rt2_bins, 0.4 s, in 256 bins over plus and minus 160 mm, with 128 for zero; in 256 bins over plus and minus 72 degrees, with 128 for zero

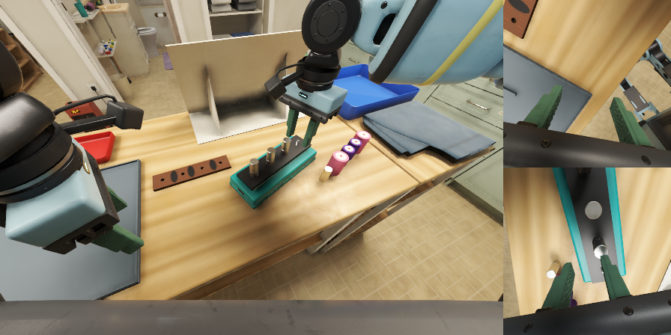R 521 -110 125, 0 0 -100, 74 67 0, 37. L 306 184 146, 0 0 -100, -75 -66 0, 66. Base. Head 0 51. Camera 216 0 382, 63 0 -77, 0 -100 0

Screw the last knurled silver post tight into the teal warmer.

0 120 110 128 128 128 190 163 128 128 128 128 128 128 101 128 128 128 128 128
